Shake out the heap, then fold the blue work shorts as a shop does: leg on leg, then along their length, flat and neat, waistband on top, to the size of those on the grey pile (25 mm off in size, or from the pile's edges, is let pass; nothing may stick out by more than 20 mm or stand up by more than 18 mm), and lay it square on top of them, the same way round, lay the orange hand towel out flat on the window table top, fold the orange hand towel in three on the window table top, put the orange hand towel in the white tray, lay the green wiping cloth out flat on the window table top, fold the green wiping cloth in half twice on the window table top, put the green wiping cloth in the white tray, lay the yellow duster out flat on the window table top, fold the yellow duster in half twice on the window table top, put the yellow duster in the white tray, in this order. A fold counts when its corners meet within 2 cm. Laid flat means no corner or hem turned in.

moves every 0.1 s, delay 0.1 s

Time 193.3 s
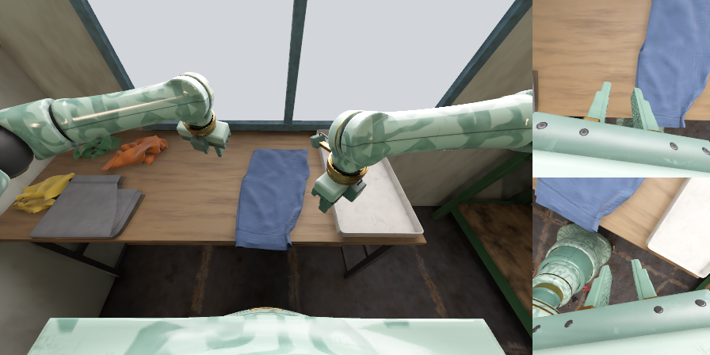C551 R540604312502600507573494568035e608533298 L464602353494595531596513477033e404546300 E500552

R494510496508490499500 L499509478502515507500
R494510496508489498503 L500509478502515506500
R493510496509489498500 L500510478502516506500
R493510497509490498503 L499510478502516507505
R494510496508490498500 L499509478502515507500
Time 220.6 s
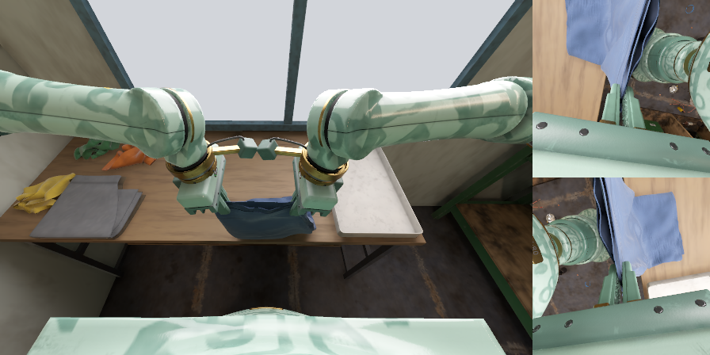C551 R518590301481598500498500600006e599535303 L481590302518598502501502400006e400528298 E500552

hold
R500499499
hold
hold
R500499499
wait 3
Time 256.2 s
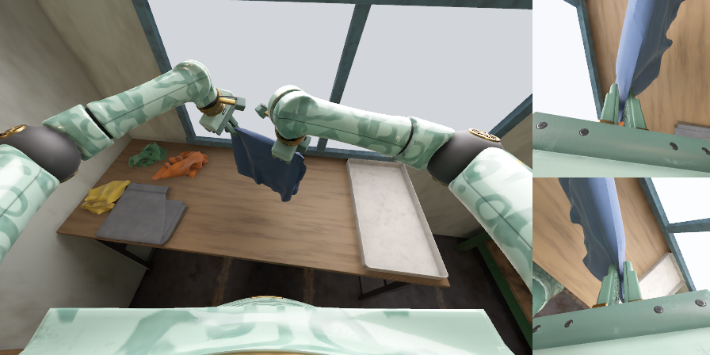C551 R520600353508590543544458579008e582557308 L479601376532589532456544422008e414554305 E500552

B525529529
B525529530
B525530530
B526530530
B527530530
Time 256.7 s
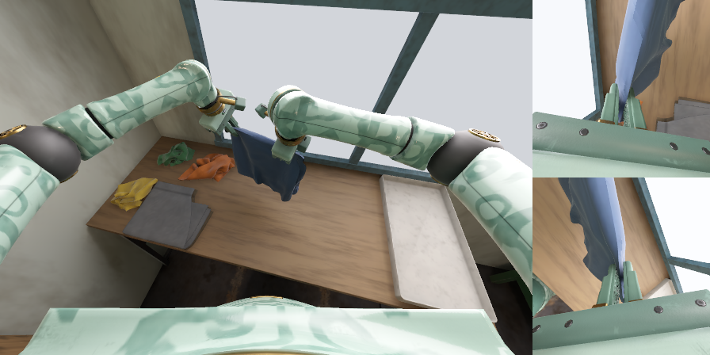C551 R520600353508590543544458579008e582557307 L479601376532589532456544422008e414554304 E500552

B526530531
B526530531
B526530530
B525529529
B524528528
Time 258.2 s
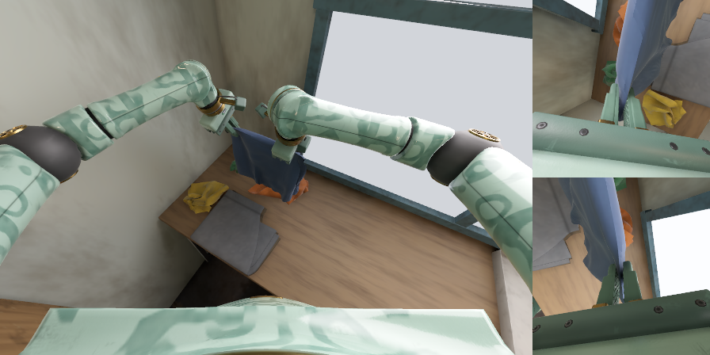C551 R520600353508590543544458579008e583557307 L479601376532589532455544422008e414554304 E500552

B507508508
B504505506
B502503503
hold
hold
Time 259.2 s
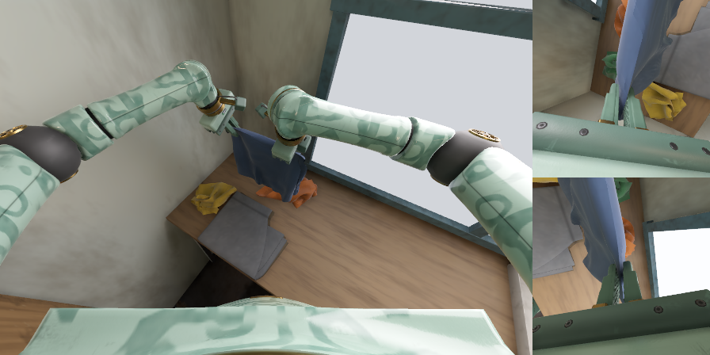C551 R520600353508590543544458579008e583557307 L479601376532589532455544422008e414554304 E500552

hold
hold
E501502
E512510
E528521
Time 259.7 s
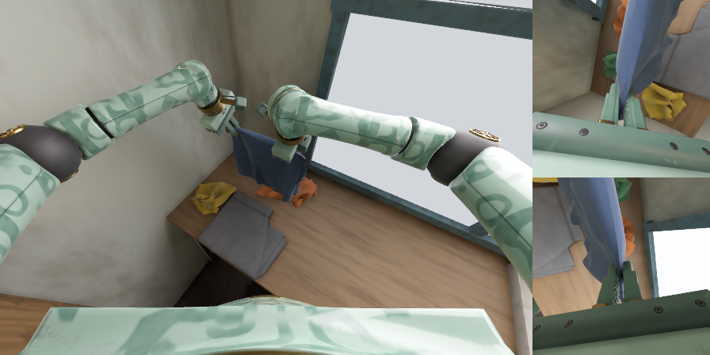C551 R520600353508590543545458579008e583557307 L479601376532589532455544422008e414554305 E500552

E535527
E527521
hold
hold
hold
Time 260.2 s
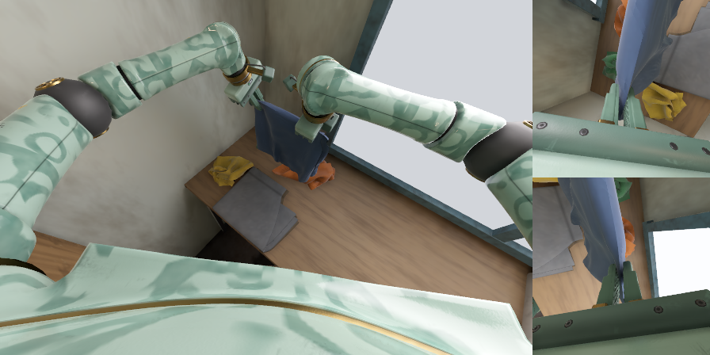C557 R536598351514590541554458573008e592556298 L498599380536589527445544429008e425552317 E508558

hold
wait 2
R498505500501500499500 L498504500501500499500
R497511500503500499500 L497511500502500498500
R495517500505500498500 L495518499503501496500
R494521499506499497500 L494522498504501495500
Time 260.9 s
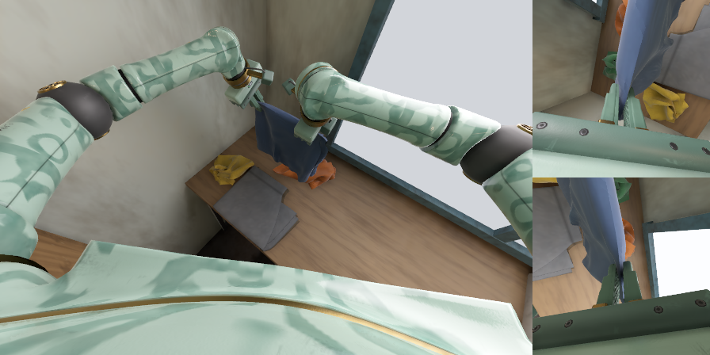C557 R535602351515589544554456571008e591557297 L498603380538588529446546430008e424554317 E508558

R494524499506499496500 L494524499505501494500
R495525500506499496500 L494525500505501494500
R494526500507500497500 L495525500505501494500
R494526500507500497500 L495525499505501494500
R492525498506499496500 L495525498505501495500
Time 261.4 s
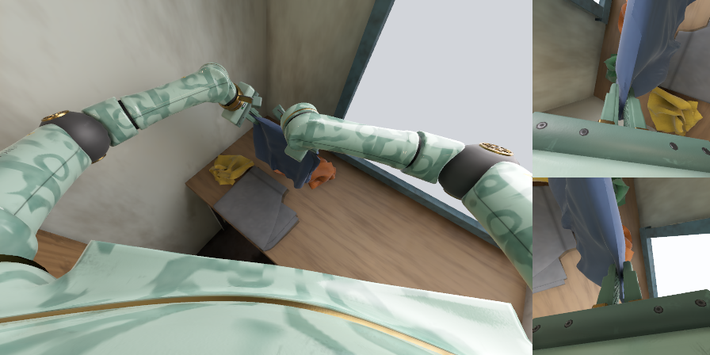C557 R532616352520582553551445566008e587565296 L495616380547581535449557435008e418564312 E508558

R492524497506499496500 L495524498504500495500
R492524495505499497500 L494523496504500496500
R493524493504500497500 L493523493504500496500
R493523492504500498500 L492523491504500497500
R493523491504500498500 L492523490503500497500
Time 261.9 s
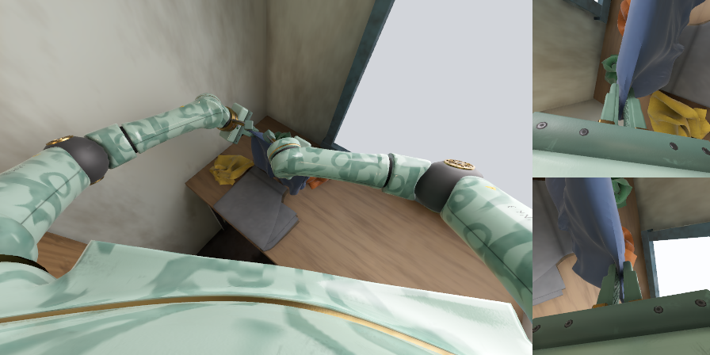C557 R528629350525576560547436561008e581573293 L492630378553575540453565440008e414573305 E508558

R493522489 L491522490502500498500
R492520487501500499500 L491521489
R491520486 L490520487
R488520485e488509496 L488520485
R486517484 L487518484
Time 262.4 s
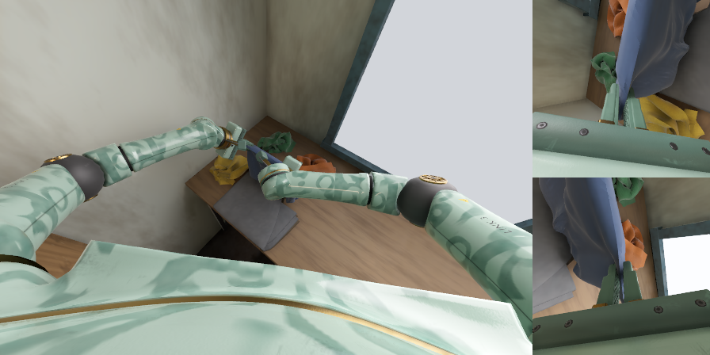C557 R523641343526574563546434559008e575580290 L487641372555573542455568442008e411578299 E508558

R485514482499500501500 L486516482499500501500
R484511480498500502500 L484513480498500502500
R484509479497499502500 L484511478497500502500
R483509479497499502500 L484510478497500502500
R483511480497500502500 L485509479497500502500
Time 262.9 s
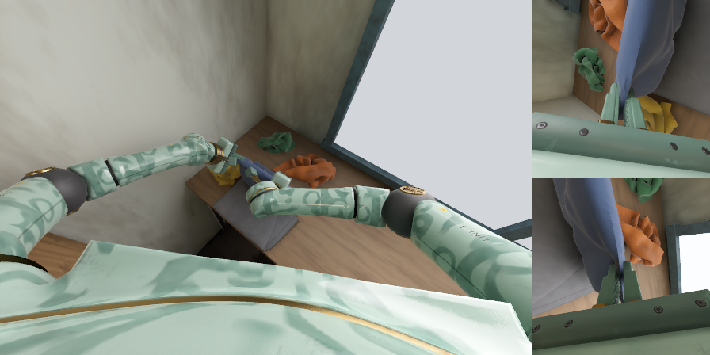C557 R515648334524576560547437562008e570585287 L479649362553575540453565440008e404580293 E508558

R484513481497500502500 L486512480496500502500
R485515480497500503500e490506494 L486515481496500502500
R486517481497500503500 L487516482496500503500
R486519481496500503500 L487516483496500503500
R486519482496500503500 L487518483496500503500
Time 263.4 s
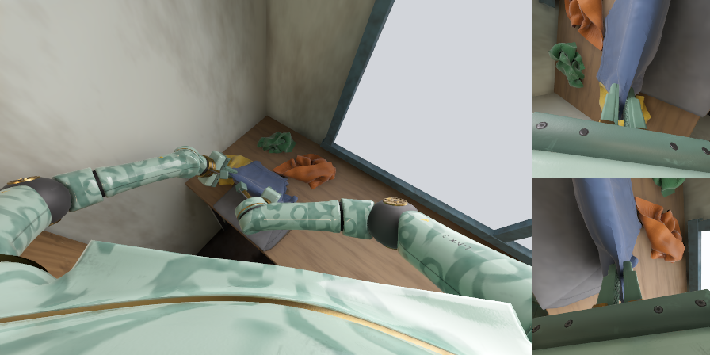C557 R507656323520580556550442565008e564590283 L471657352549580534450558436008e398580288 E508558

R486518482496500503500 L486520483496500503500
R487518483496500504500 L486520483496500503500
R488519483496499504500 L486520483496501503500
R490521484496500503500 L487521484496501503500
R489522484496500504500 L488522484495500504500
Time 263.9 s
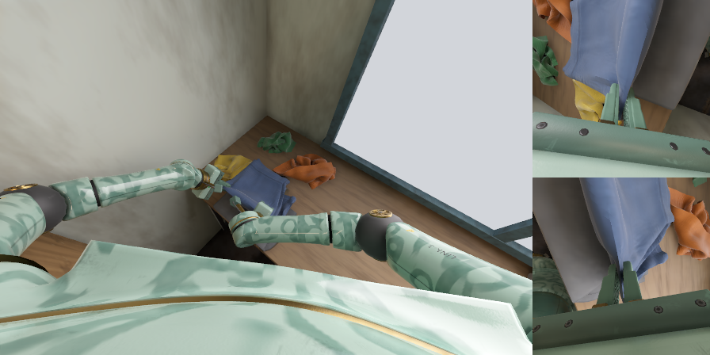C557 R500667314515585550553450569008e558594278 L464668343545585528447551432008e397582285 E508558

R488522485496500504500e489503495 L489521485496500504500
R488521485495500504500 L490520486496500503500
R490516489496500503500 L491516489496500503500
R493511492497500502500 L493510492
R496506496 L496505495499501501500
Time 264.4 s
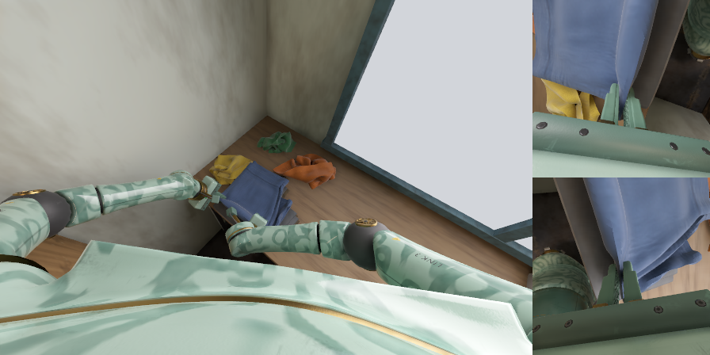C557 R495677308511589543556458571008e552596275 L459678337540589522444543429008e398584283 E508558

L499502498499501501500
hold
R500499499
L500499499
hold
hold
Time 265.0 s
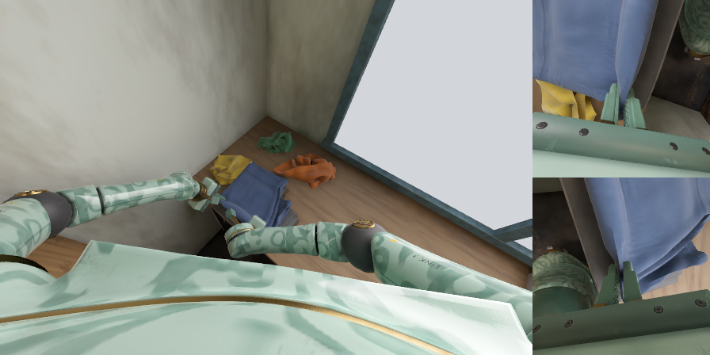C557 R494678307510590543556459572008e551596274 L458679336539590521443542429008e398584283 E508558

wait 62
R499502498 L499502498
R499504496500500500514 L498504497500500500515
R498503495500500501500 L496503495
R497501495499500501513 L495501495
R497499496499500501500 L496499496499500501500
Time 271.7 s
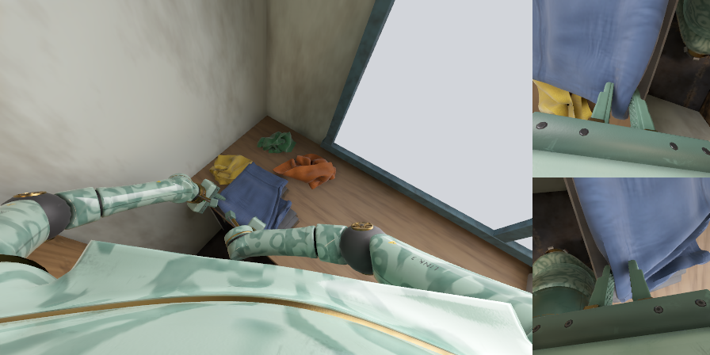C557 R493680305510590543557460572024e550597273 L457680334539590521443542429023e398584283 E508558

R497498496499500501514 L498498496499500501515
R497497496499500501500 L498497496499500501500
R497497496498500501507 L497497495498500501507
R496493495497500502500 L496493494497500502500
R495488494496500504500 L495489493496500504500
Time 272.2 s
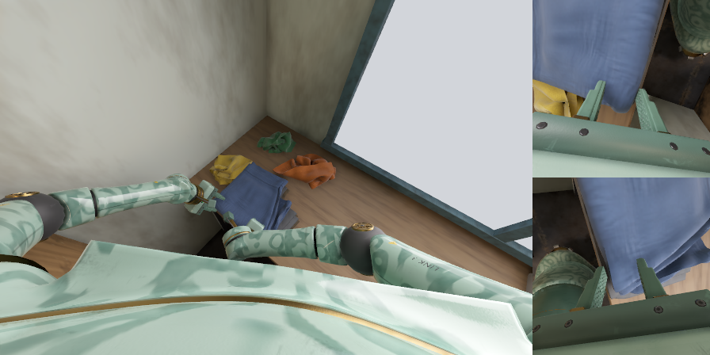C557 R491678303508591540557463573045e550597273 L455679332538591519443539428045e396583282 E508558

R494483491494500505500 L493482491493500506500
R495479490492500506500 L492477490492500506500
R504476493492500507500e524494511 L496475495492500506500
R515475497492500506500 L501476500492500506500
R524475500492500506500 L505476505492500506500
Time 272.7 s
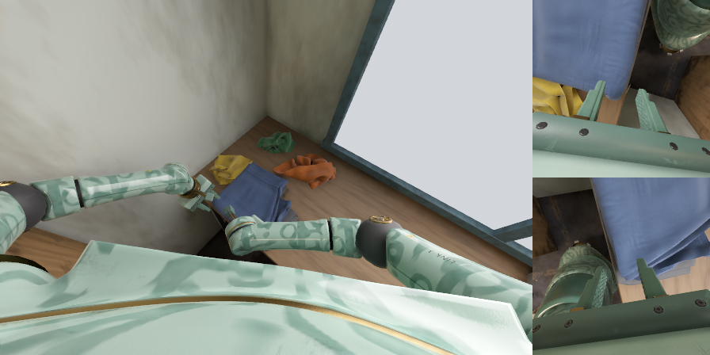C557 R491668299498596529560478577045e559596276 L453668329528596508440524424045e392577284 E508558

R528476500492500506500 L506476506492500506500
R530477499492500505500 L506476506492500506500
R529477499493500505500 L505477505492500506500
R525480500494499505500 L504479505493500505500
R521483500495499504500 L504482505495500504500
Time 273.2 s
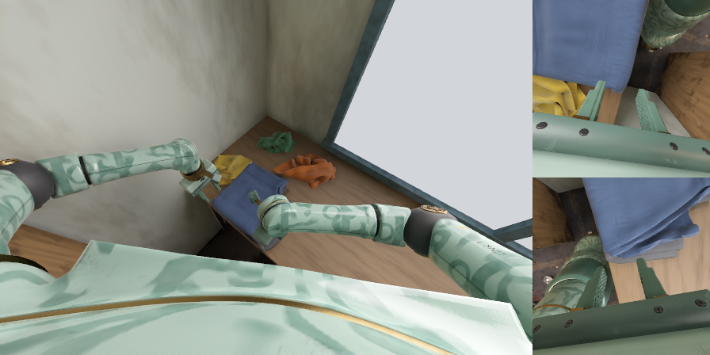C557 R505655299488598515561495579045e580591280 L455656331518598494438506422045e395572292 E508558

R512490499496500502500 L503489504497500503500
hold
hold
hold
hold
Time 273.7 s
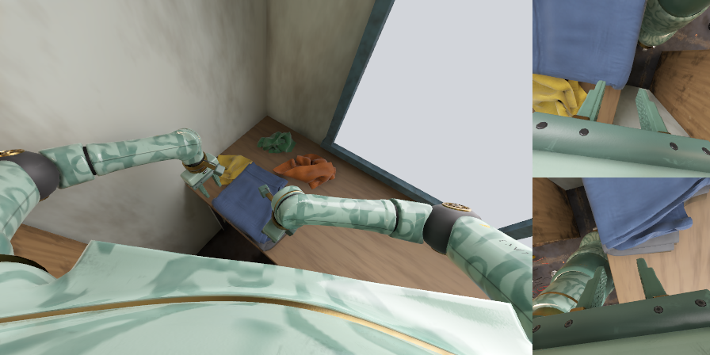C557 R510651299485598511561501579045e587588280 L456652333514598490438501421045e397571295 E508558

hold
R501500501 L501500499
R501501501 L501500499
L501500500
hold
hold
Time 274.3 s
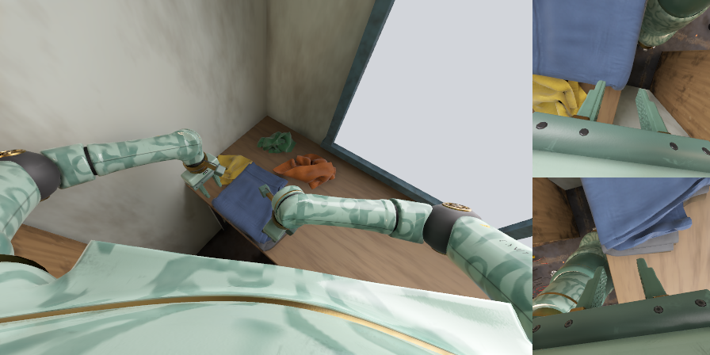C557 R510652299485598511561500579045e587588280 L456652333514598490438501421045e397571296 E508558

hold
R502504511499502499495
R505509523498503498488
R507513530497504497500
R508516532497505496492
R507516533497505496500
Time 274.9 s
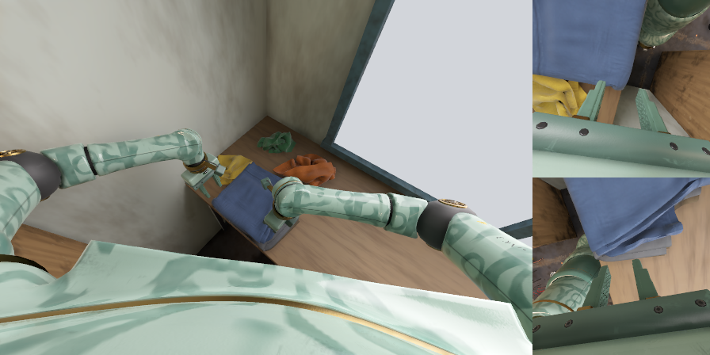C557 R512655307488599509564501577033e584587282 L456652333514598490438501422045e397571296 E508558

R506515534497505497493
R507515535497505497500
R508516535497505496494
R507516533497505496500
R504517529498504497500
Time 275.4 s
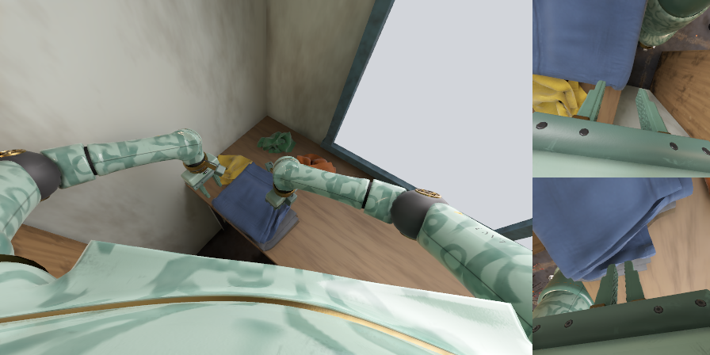C557 R515664326496600503571501570012e572586286 L456652333514598490438501422045e397571296 E508558

R503519518
R502520508501501499500
R502521502
R501522501
R502523501
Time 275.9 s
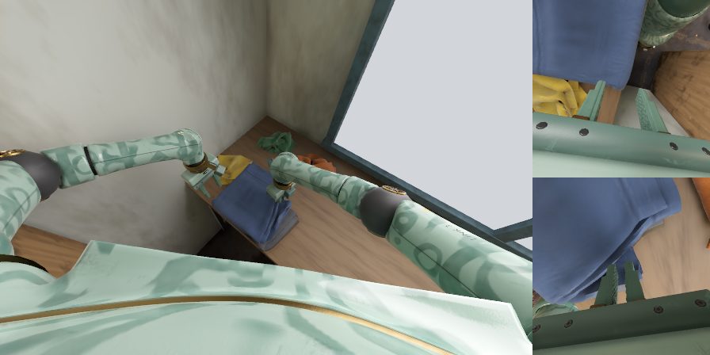C557 R517675334499600500574500567012e558586287 L456652333514598490438501422045e397571296 E508558

R503520500
R506514496
R509507492
R512503490
R513502489
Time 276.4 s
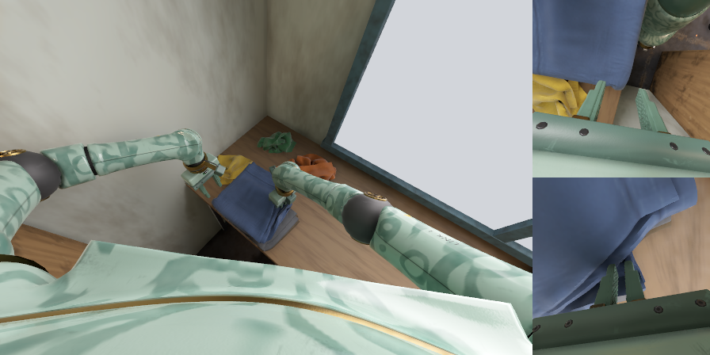C557 R519684333499600501574500567012e552587284 L456652333514598490438501422045e398571296 E508558

R513502488
R512502489
R513501489e522502498
R514501488
R514500488
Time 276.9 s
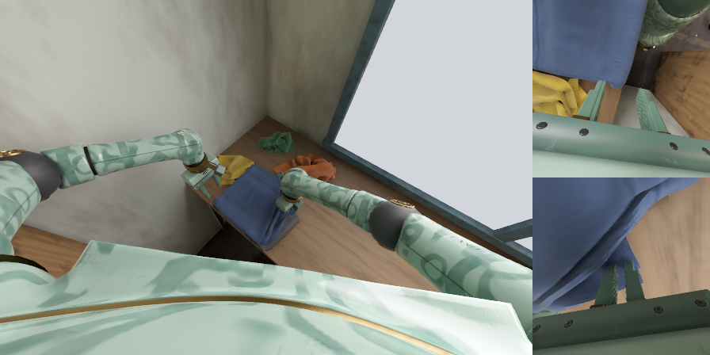C557 R526684328499600501574500567012e566590282 L456652333514598490438501422045e397571296 E508558

R513500489
R512500489
R511499489
R510493489500499501500
R508486488501499502500
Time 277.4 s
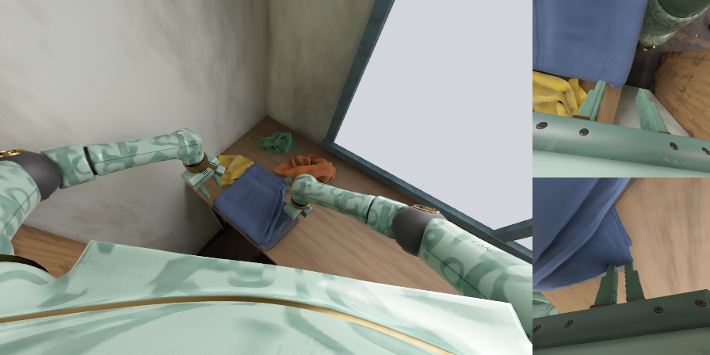C557 R532684322499600501574500567012e577591280 L456652333514598490438501422045e397571296 E508558

R506478487502498504500
R504473486503497504500
R504470485504496504500
R504471485504496504500
R505474487503497504500
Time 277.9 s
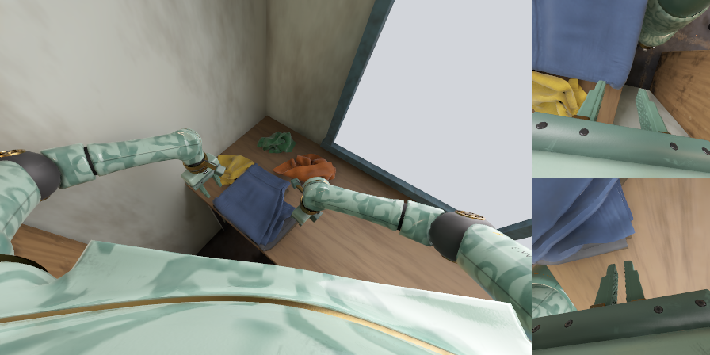C557 R536673315493600506571501571012e593588276 L456652333514598490438501422045e397571296 E508558

R504478489502497504500e521489495
R502487493
hold
hold
hold
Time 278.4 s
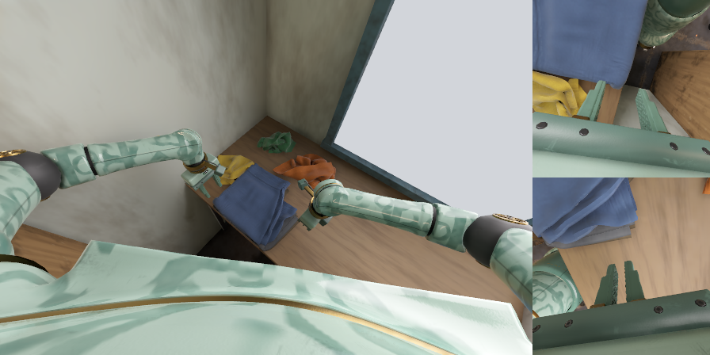C557 R537664310488599509568501573012e603585273 L456652333514598490438501421045e397571296 E508558

R500499500
hold
R500499500
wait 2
R494500502500500499506 L500503500500500500497
R487501504499500499507 L499506500500500500492
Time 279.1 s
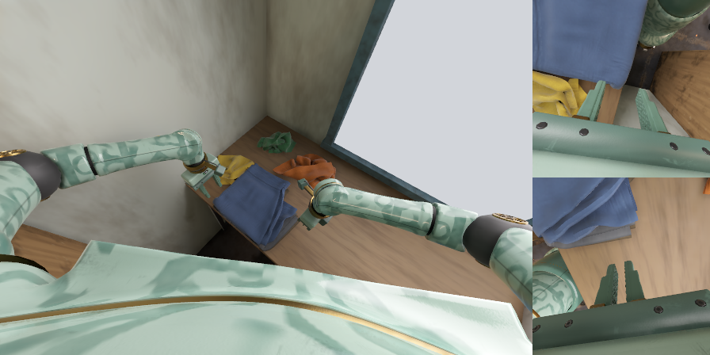C557 R537664310488599509568502573012e602585273 L456653333514598490438501422045e397571296 E508558

R479502507498500498500 L499510501
R473503509498500497505 L498512502500500500495
R470503509498500497500 L498513503
R469503508498500497505 L498514503500500500495
R469503507498500497500 L498514503
